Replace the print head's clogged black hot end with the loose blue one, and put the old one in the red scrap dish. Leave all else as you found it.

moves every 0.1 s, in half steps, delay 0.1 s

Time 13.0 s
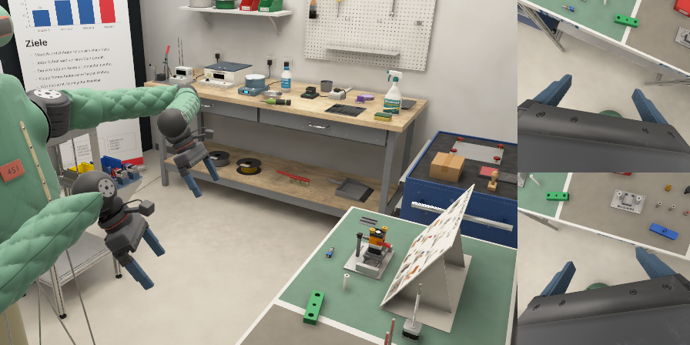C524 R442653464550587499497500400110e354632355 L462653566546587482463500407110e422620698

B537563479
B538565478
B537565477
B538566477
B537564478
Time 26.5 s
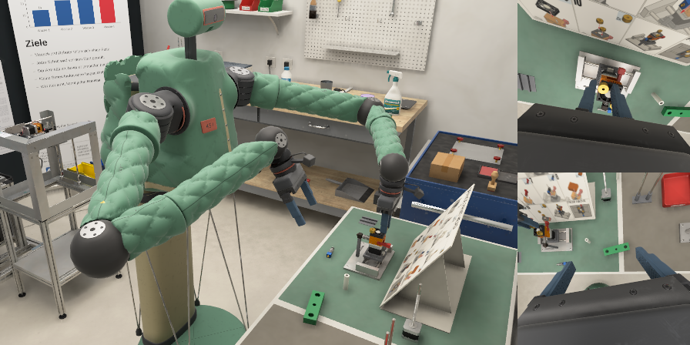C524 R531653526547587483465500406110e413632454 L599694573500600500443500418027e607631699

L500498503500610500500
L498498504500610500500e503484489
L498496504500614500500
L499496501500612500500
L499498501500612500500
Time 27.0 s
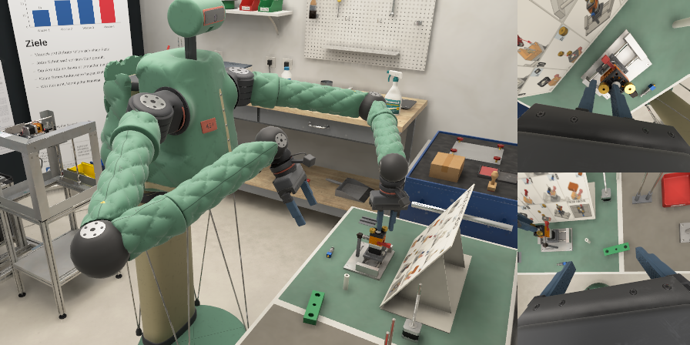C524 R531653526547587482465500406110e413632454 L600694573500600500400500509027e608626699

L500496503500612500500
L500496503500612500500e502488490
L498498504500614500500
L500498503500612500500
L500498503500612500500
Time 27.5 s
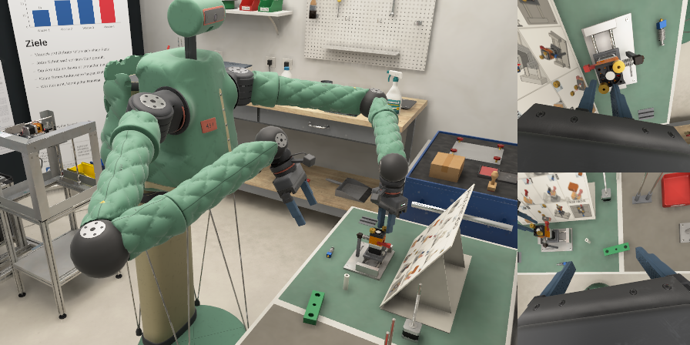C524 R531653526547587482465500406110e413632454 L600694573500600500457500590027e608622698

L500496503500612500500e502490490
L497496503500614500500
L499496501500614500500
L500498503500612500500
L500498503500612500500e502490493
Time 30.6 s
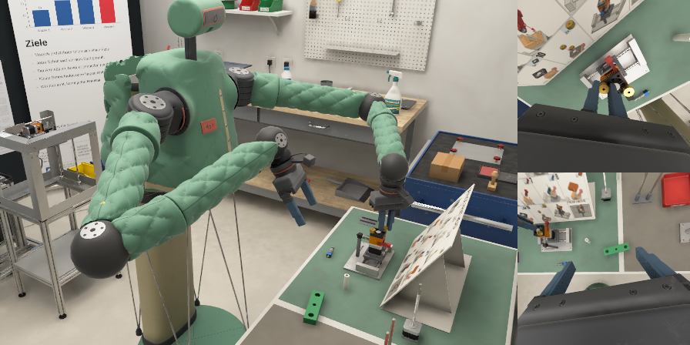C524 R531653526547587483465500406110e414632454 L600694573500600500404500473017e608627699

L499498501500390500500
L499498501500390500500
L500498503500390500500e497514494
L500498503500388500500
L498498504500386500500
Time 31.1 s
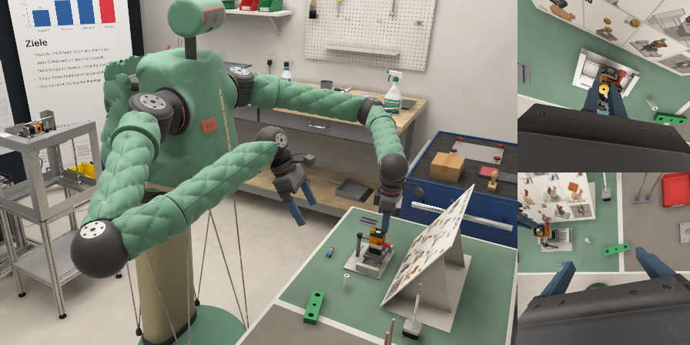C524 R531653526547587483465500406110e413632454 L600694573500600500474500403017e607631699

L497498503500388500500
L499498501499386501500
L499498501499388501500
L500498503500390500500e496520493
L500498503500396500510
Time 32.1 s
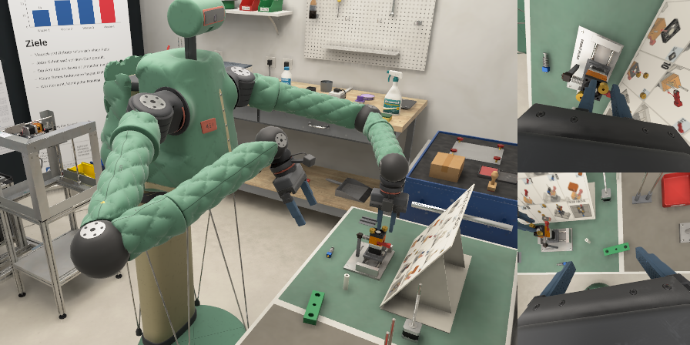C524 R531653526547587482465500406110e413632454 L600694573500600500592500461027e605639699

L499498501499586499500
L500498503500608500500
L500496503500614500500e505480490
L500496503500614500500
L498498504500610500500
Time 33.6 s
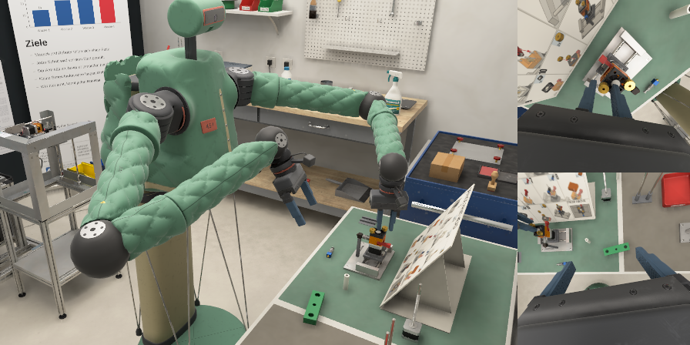C524 R531653526547587482465500406110e413632454 L599694573500600499402500519027e608626699

L500498503500612500500
L500496503500612500500
L500498503500612500500
L500498503500610500500e502488487
L497496503500612500500
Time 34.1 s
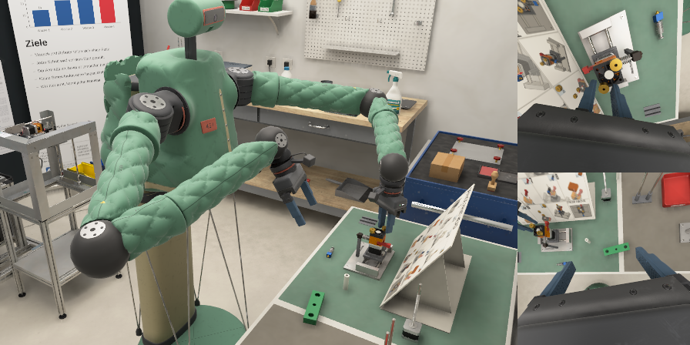C524 R531653526547587482465500406110e413632454 L600694573500600500467500594027e608622699

L497496503499610499500
L500498503500610500500
L500498503500610500500
L500496503500614500500e502490490
L500496503500612500495
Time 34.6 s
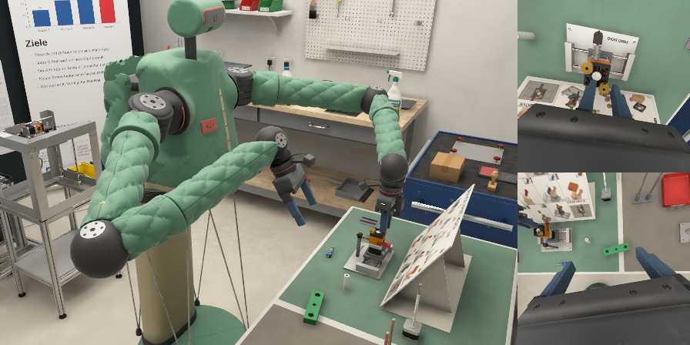C524 R531653526547587482465500406110e413632454 L599694573500600500565500576027e609619698

L500496503499610499500
L497498503499602499500
L498498504501564499495
L500498503501522499500
L500498503500504500495
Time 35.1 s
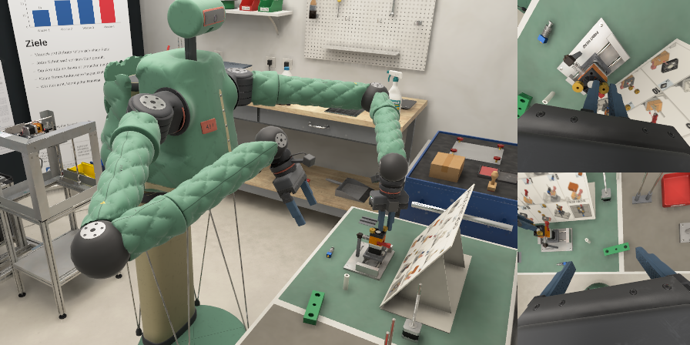C524 R531653526547587482465500406110e414632454 L599694573500600500600500507017e609617698

hold
L500498503500498500495
L500498503500498500504
hold
hold
L498498504500456500500e500500492
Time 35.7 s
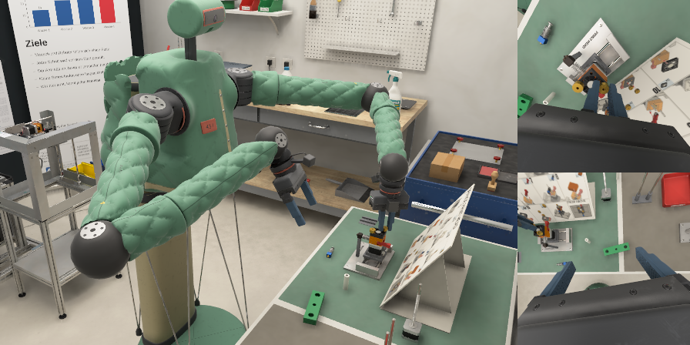C524 R531653526547587482465500406110e414632454 L600694573500600500600500507017e609617698

L498498504500410500500
L500498503500390500500
L499498501499392501500
L499498501499388501500
L499498501500388500500
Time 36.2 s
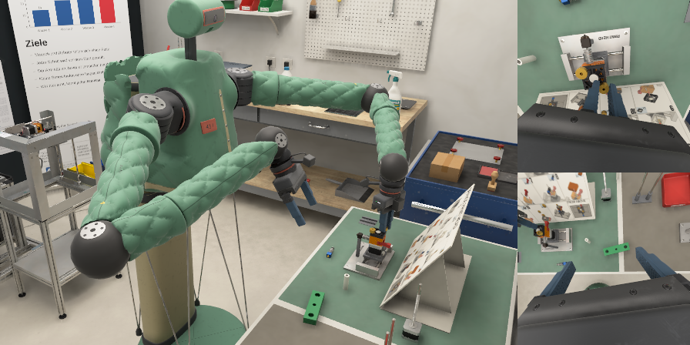C524 R531653526547587483465500406110e414632454 L600694573500600500570500572017e609618698

L499498501500388500500e499514493
L500498503499388499500
L500498503497388500500
L500498503499386501500
L499498501500388500500
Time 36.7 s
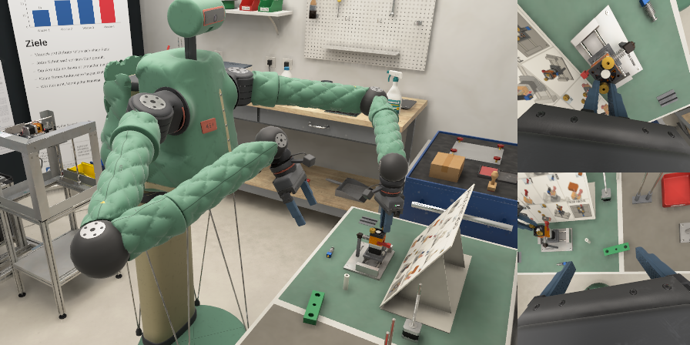C524 R531653526547587483465500406110e413632454 L600694573500600500473500596017e608621698

L499498501500388500500e499512490
L499498501497390500500
L498498504497388500500
L498498504500388500500
L499498501500390500500
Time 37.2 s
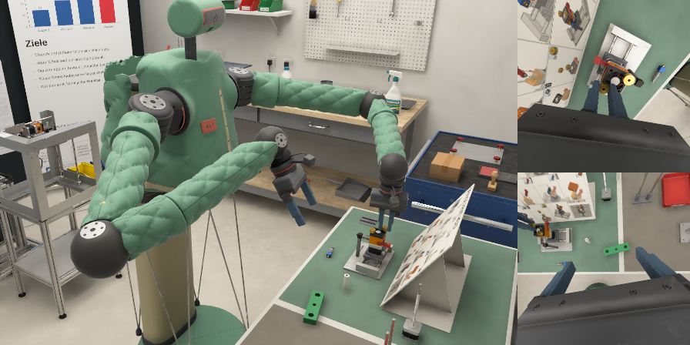C524 R531653526547587483465500406110e413632454 L600694573500600499403501525017e608625699

L499498501500386500500e498518491
L500498503499390501500
L500498503499388501500
L499498501500388500500
L499498501500386500500e498518491
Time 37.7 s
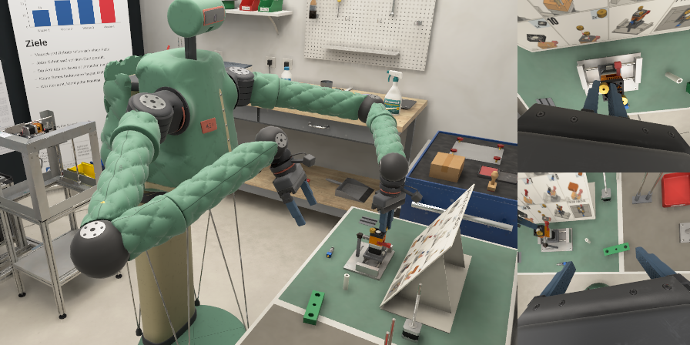C524 R531653526547587483465500406110e413632454 L600693573500600500429500429017e607629699

L499498501499388501500
L498498504499388501500
L498498504500390500500
L500498503500388500500
L499498501500388500500e496518490
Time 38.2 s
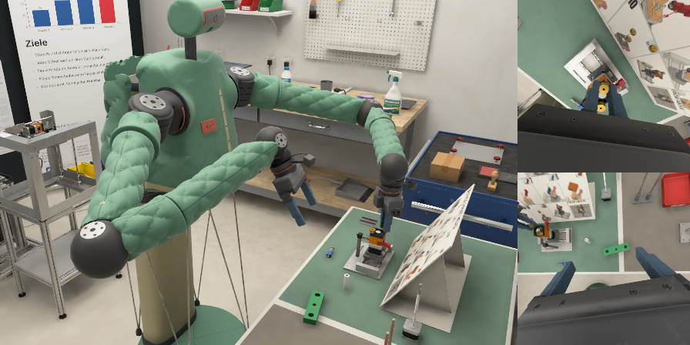C524 R531653526547587483465500406110e413632454 L600693573500600500525500403017e606634700

L499498501500388500500
L499498501499398501510
L500498503499436501500
hold
L498498504500496500500
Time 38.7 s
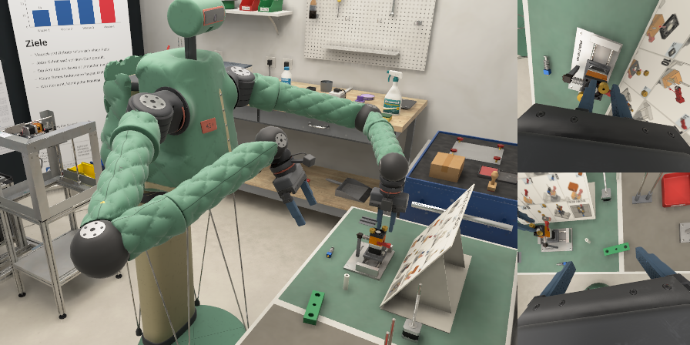C524 R531653526547587483465500406110e413632454 L600693573500600500591500459027e605639700

L497498503500508500500
L497496503500546500500
L500496503500586500500
L500498503499608499500e505482493
L500496503499612499500
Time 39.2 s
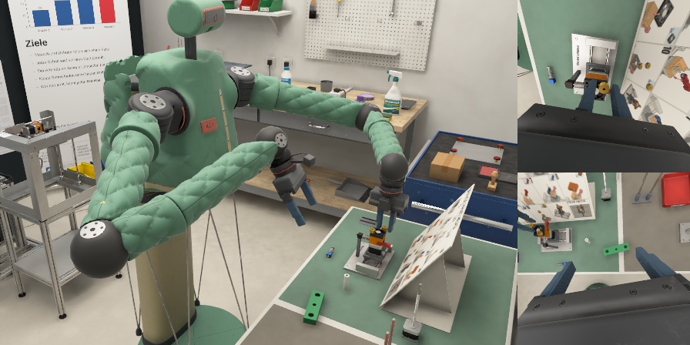C524 R531653526547587482465500406110e413632454 L599694573500600500575500434027e605637699

L500496503500612500500
L500498503500614500500
L499496501500612500500e505482490
L497496503500614500500
L500496503499612499500
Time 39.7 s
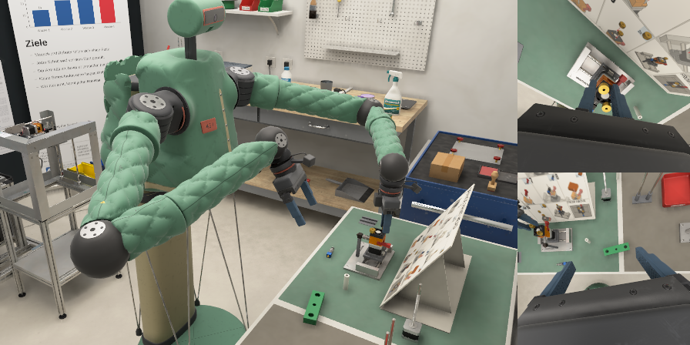C524 R531653526547587482465500406110e413632454 L600694573500600500480500402027e607632699

L500498503499612499500
L500496503500612500500e503482489
L497498503500612500500
L500496503500614500500
L498498504500614500500
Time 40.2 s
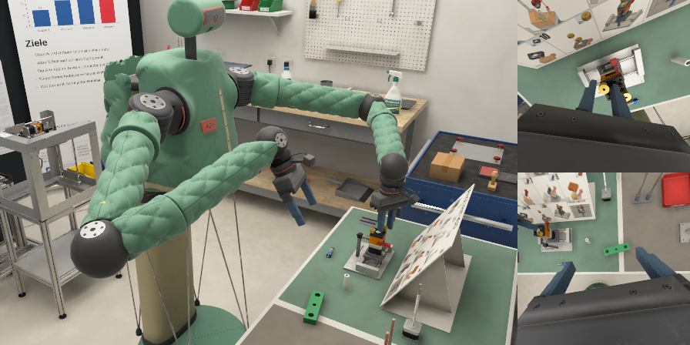C524 R531653526547587482465500406110e413632454 L600693573500600500406500467027e608627699

L500498503500614500500
L499498501500612500500
L499496501500610500500e502488487
L500496503499610499500
L500496503500612500500
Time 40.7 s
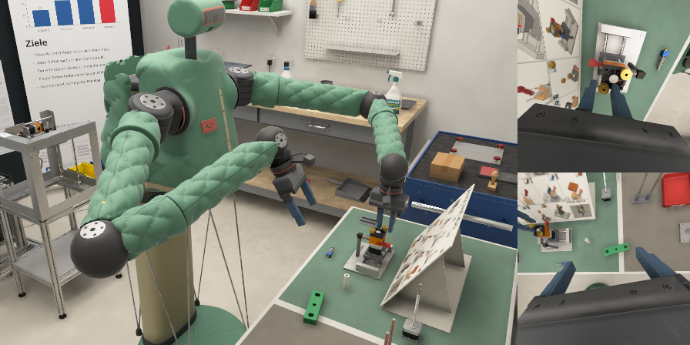C524 R531653526547587482465500406110e413632454 L599694573500600500424500565027e608623698

L498498504500614500500
L500498503500612500500e502488487
L500498503500612500500
L499496501500610500500
L498498504500612500500
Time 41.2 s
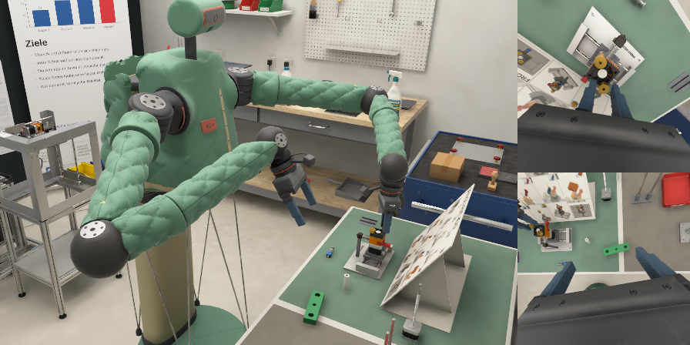C524 R531653526547587482465500406110e413632454 L600693573500600500518500598027e609619698

L498496504500612500500
L500496503500610500495e502490490
L499496501499610499500
L499496501500604500500
L498498504500566500495
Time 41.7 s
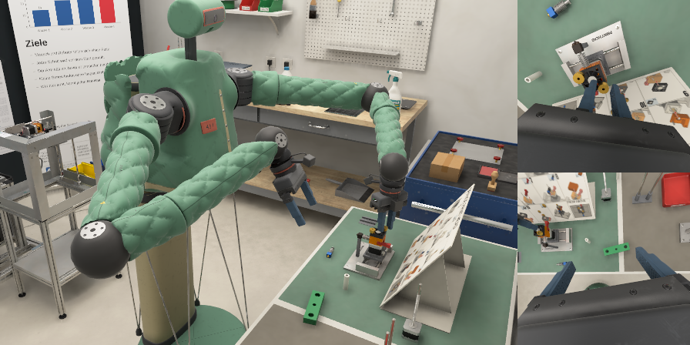C524 R531654526547587483465500406110e414632454 L600693573500600499594500534022e609617698

hold
L500498503500502500495
L500498503
L500498503500500500495
L500498503500500500504
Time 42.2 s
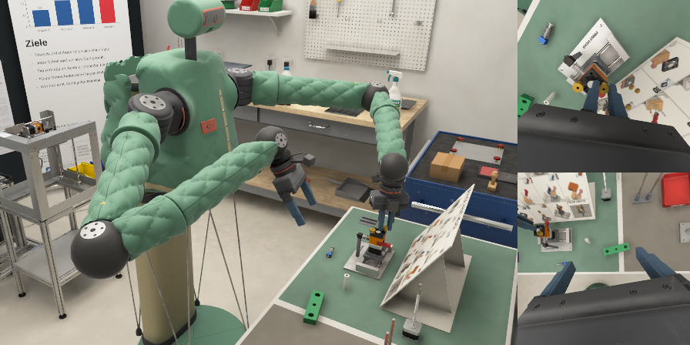C524 R531653526547587483465500406110e414632454 L600693573500600500600500506017e609616698

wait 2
L500498503500454500500
L500498503500408500500
L500498503500392500500e499510490
L498498504500390500500
L498498504500390500500
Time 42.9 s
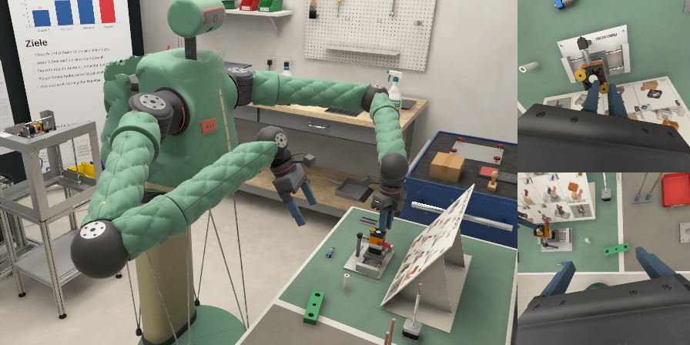C524 R531653526547587482465500406110e414632454 L600693573500600500577500564017e609617698

L498498504500386500500
L499498501500388500500
L499498501500388500500e499514490
L499498501500390500500
L500498503500386500500
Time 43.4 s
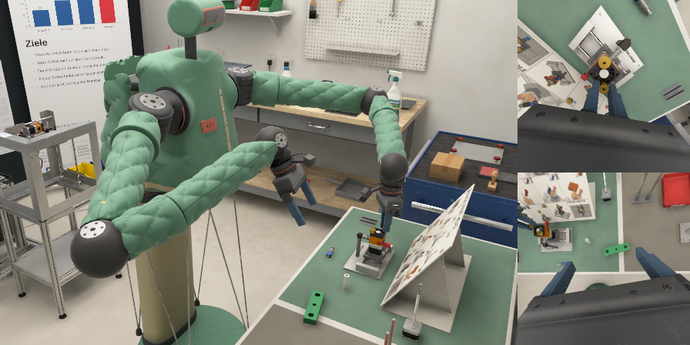C524 R531653526547587482465500406110e413632454 L600693573500600500483500599017e608620698

L500498503499390499500
L500498503497388500500
L499498501499390501500e498518491
L499498501500386500500
L499498501500388500500
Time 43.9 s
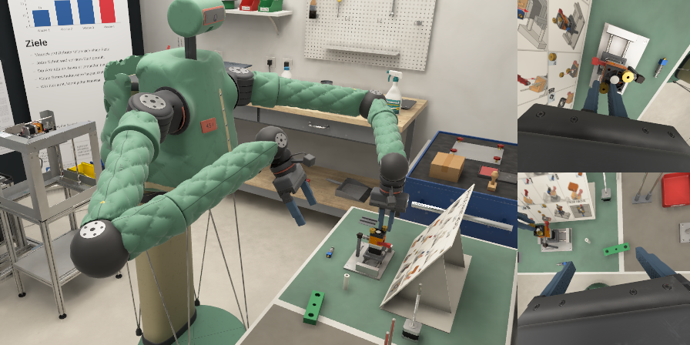C524 R531653526547587482465500406110e413632454 L600693573500600500406500535017e608624699

L500498503500388500500
L500498503500388500500e499514493
L497498503499388499500
L497498503499388499500
L500498503499390501500
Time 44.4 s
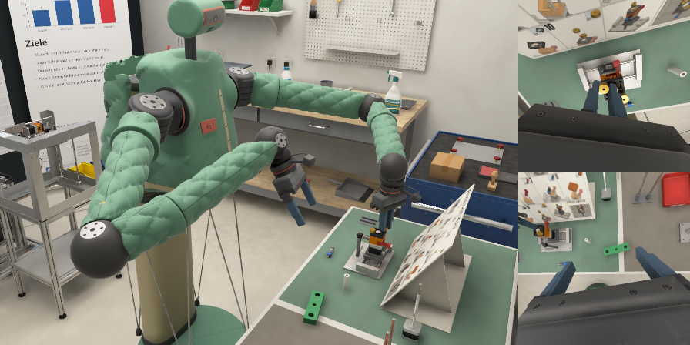C524 R531653526547587483465500406110e413632454 L599693573501600500423500437017e607628699

L500498503499388501500
L499498501500386500500e496522493
L499498501500388500500
L499498501499388501500
L500498503499388501500e496520493
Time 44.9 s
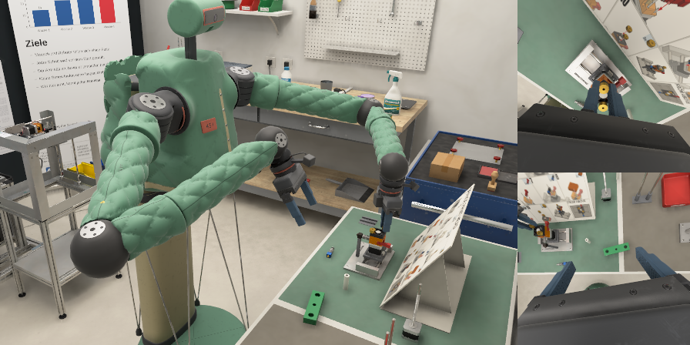C524 R531653526547587483465500406110e413632454 L600693573500600500515500401017e606633699

L500498503500386500500
L499498501500388500500
L497498503499400499510
L500498503497436500500
L500498503499478501500
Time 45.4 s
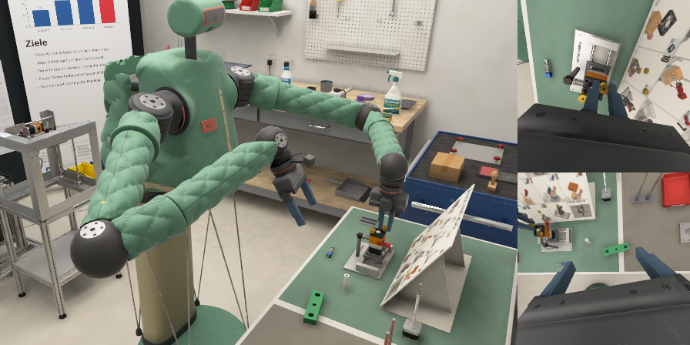C524 R531653526547587483465500406110e413632454 L599693573501600500590499457017e605638699

hold
L497498503500508500500
L498498504500544500500
L500498503500586500500e505484490
L500498503500608500500
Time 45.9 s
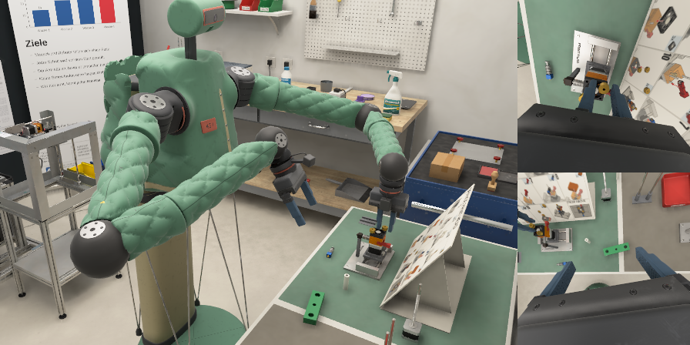C524 R531653526547587483465500406110e413632454 L599693573500600500582500442027e605638700

L499496501499612499500
L498496504500612500500
L500496503500612500500e505480490
L500496503500610500500
L499496501499612499500
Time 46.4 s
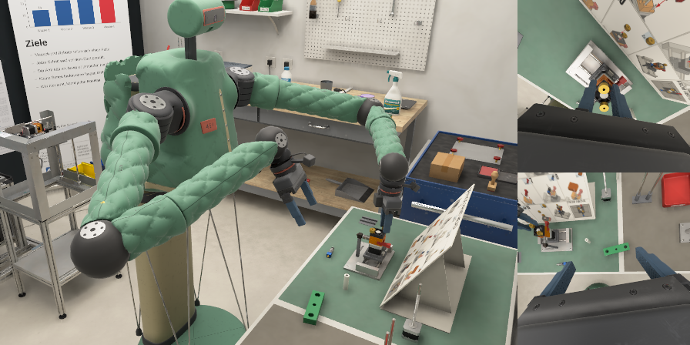C524 R531653526547587482465500406110e413632454 L600693573500600500491500400027e607632699

L499498501499612499500
L500498503500612500500
L500496503500612500500e503482489
L500496503500610500500
L498496504500610500500
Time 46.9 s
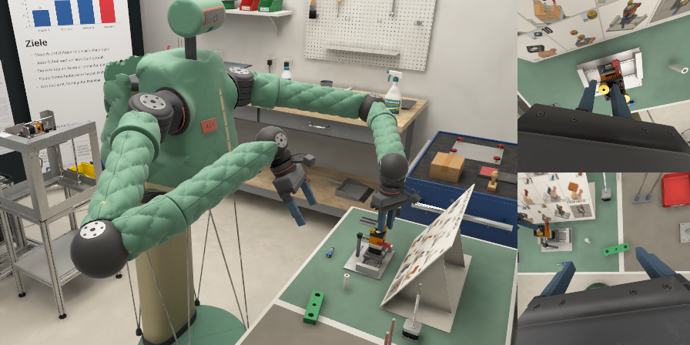C524 R531653526547587482465500406110e413632454 L600693573500600500409500458027e607628699

L497498503500612500500
L499498501500612500500
L500496503500612500500
L500496503500610500500e502488490
L500498503500610500500
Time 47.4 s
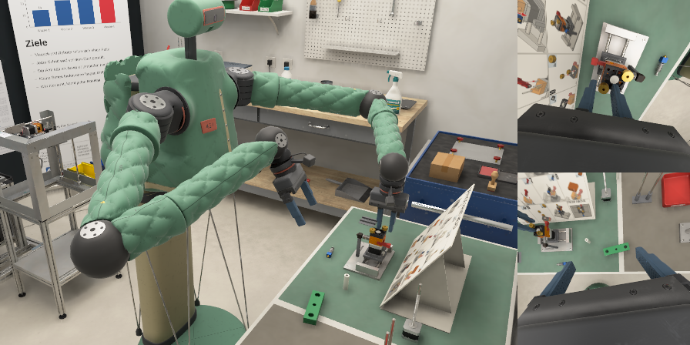C524 R531653526547587483465500406110e413632454 L600693573500600500418500557027e608624699

L498498504500612500500
L498498504500614500500
L499496501500610500500e502490490
L499496501500610500500
L500496503500610500500
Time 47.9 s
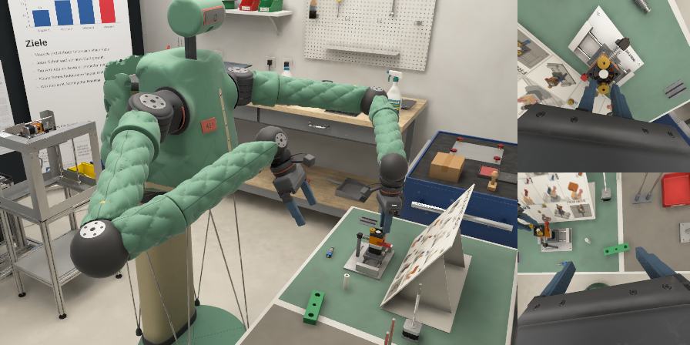C524 R531653526547587482465500406110e413632454 L599693573500600500507500600027e608620698

L500498503500614500500
L500498503500610500500e502488490
L500498503500612500495
L500496503500610500500
L498498504500600500500
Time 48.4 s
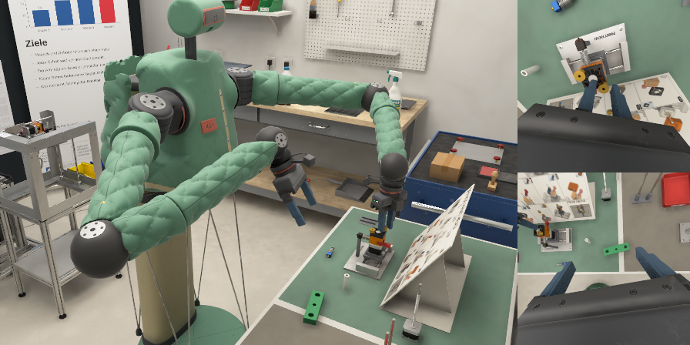C524 R531653526547587482465500406110e413632454 L600693573500600500590500543027e609617698

L498498504500564500495
hold
L499496501500504500495
hold
L499496501499500499495
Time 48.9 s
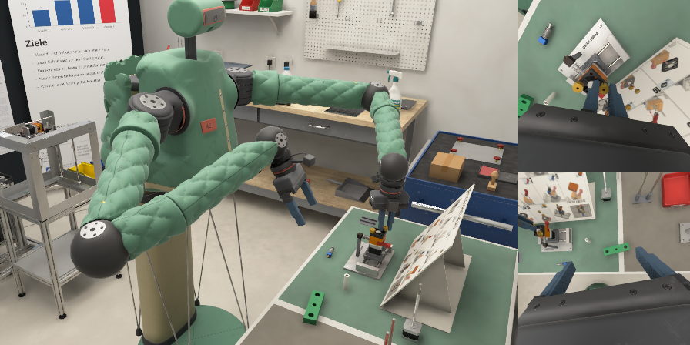C524 R531653526547587482465500406110e413632454 L599693573500600500600500506017e609616698

L500496503499498499504
hold
hold
L500496503500500500500
L500496503500494500500
L500496503500456500500
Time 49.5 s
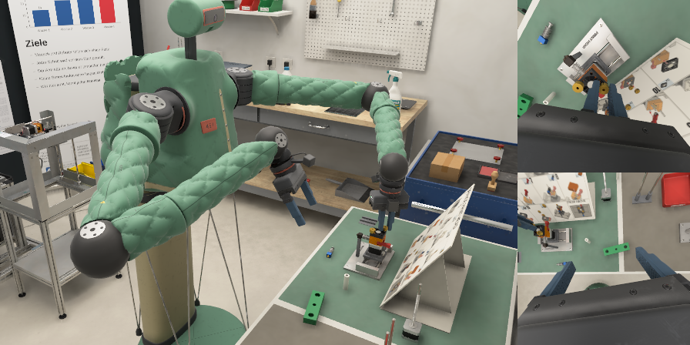C524 R531653526547587483465500406110e413632454 L600693573500600500600500507017e609616698

L500496503500414500500e499510487
L500496503500394500500
L499496501499388499500
L498496504499388499500
L500496503499390501500e499514493
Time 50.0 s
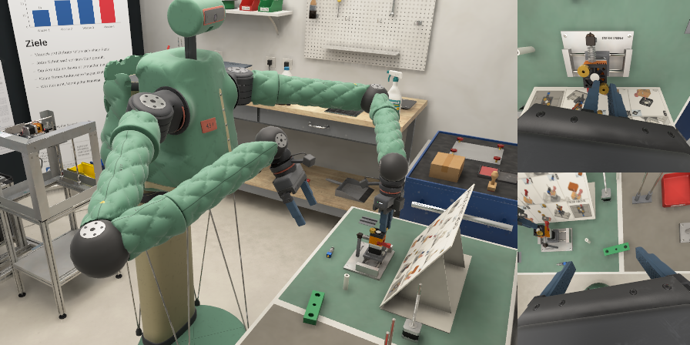C524 R531653526547587483465500406110e413632454 L599693573501600500561500579017e609618698

L500496503499390501500
L499496501500390500500
L499496501500390500500
L499496501499390501500e499514493
L500496503497388500500
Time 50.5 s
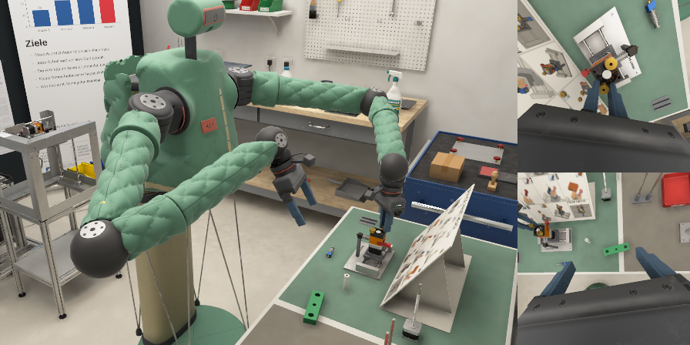C524 R531653526547587483465500406110e413632454 L600693573500600500463500593017e608621698

L500496503499388499500
L500496503500388500500
L500496503500388500500
L498496504500388500500e498518491
L498496504500386500500
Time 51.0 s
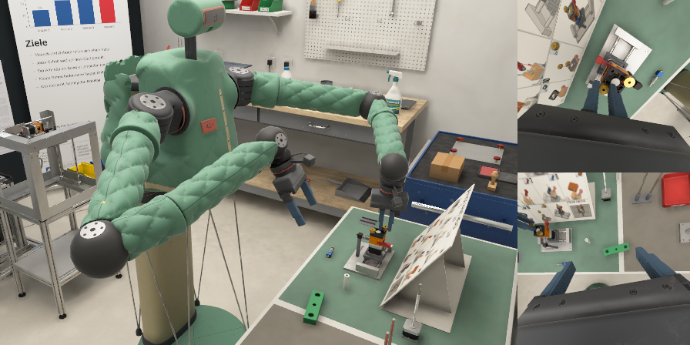C524 R531653526547587483465500406110e413632454 L600693573500600500401500516017e608625699

L498496504500386500500
L499496501500390500500e498518491
L499496501500388500500
L499496501500390500500
L498496504499388501500e497518494
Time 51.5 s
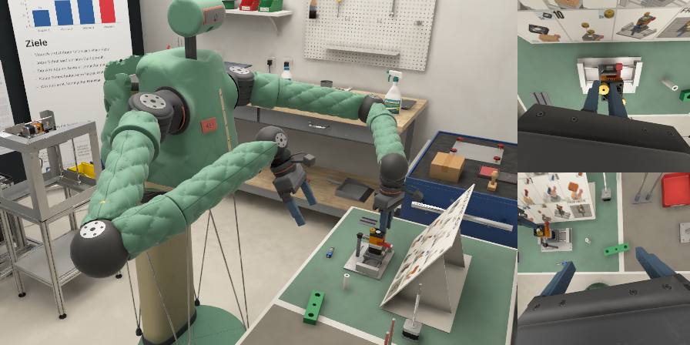C524 R531653526547587483465500406110e413632454 L600693573500600500438500422017e607629699

L498496504499390501500
L500496503500390500500
L499496501500386500500
L499496501500386500500
L499496501499388499500e496520493
